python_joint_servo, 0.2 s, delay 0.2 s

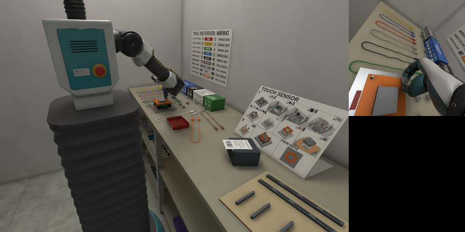R joints 4 47 84 29 -57 30, 452 -567 78, 0 1 -100, 88 -48 0, 18, tips 15 29 124, 24 63 125, 6 63 125, -10 41 58, -21 40 53. Torso joints 458. Base. Camera -815 46 534, 80 -44 -41, -48 -88 -1
arm.servo_j([0.076, 0.818, 1.467, 0.514, -0.995, 0.516])
arm.gripper.move(0.018)
arm.move_thumb(0.015, 0.029, 0.124)
arm.move_index(0.024, 0.063, 0.125)
arm.move_middle(0.006, 0.063, 0.125)
arm.move_ring(-0.010, 0.041, 0.058)
arm.move_little(-0.021, 0.040, 0.053)
torso.move(0.458)
base.move(0.000, 0.000, 0.000)

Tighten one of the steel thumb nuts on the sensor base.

arm.servo_j([0.326, 0.552, 1.283, -0.089, -1.425, 1.232])
arm.gripper.move(0.004)
arm.move_thumb(0.016, 0.038, 0.122)
arm.move_index(0.023, 0.058, 0.124)
arm.move_middle(0.006, 0.060, 0.124)
arm.move_ring(-0.010, 0.042, 0.056)
arm.move_little(-0.021, 0.041, 0.052)
